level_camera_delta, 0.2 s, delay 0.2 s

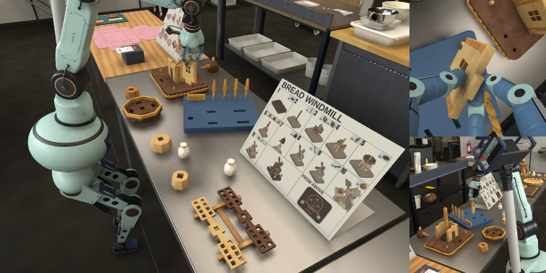R -57 458 1100, -8 94 33, 70 -18 69, 7, tips 0 -22 146, 6 2 147, -6 1 147. Base. Camera 690, 0 61 79, 100 0 0

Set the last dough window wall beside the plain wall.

R450462600499556502493t500505498i491497495m508498495 B500500500
